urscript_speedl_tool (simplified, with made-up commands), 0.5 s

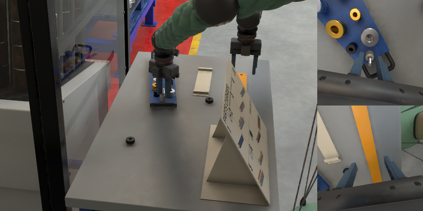R 327 825 1822, 0 100 0, 99 0 -15, 66. L 25 883 1744, 0 100 0, 71 0 -70, 30. Base. Camera 939, 0 47 88, 100 -1 0

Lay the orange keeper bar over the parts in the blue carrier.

right: speedl(in_tool([0.007, 0.002, 0.161, -0.01, 0.00, 0.00]), a=5)
right: rq_move(102)
left: speedl(in_tool([-0.046, 0.036, -0.137, 0.00, -0.01, 0.52]), a=5)
left: rq_move(140)
set_base([0.000, 0.000, 0.000])
